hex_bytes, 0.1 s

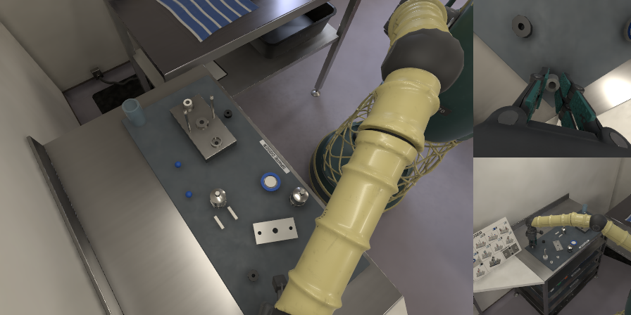R 89 715 -63, 0 100 0, 94 0 -35, 22. Camera 755, 1 90 43, 100 -2 0

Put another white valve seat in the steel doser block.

80080577F800800800FFC
